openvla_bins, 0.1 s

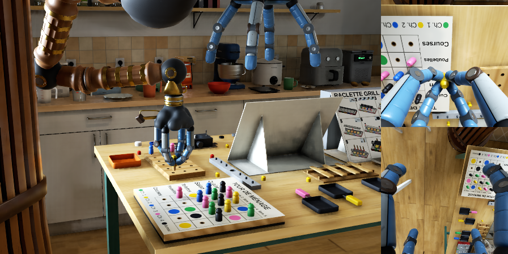R 148 -146 958, -1 97 22, 32 -21 92, 195, tips 0 -110 179, 109 0 179, 0 109 179, -109 0 179. L -52 105 1467, 0 97 23, -91 -10 41, 12, tips 0 15 177, 16 0 177, 0 -16 177, -15 0 177. Camera 551, 0 -97 -23

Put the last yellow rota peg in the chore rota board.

128 128 128 128 128 128 255 128 128 128 128 128 128 128 128 128 128 128 128 133 132 109 128 128 128 1 128 128 128 128 128 128 128 128 128 128 128 128
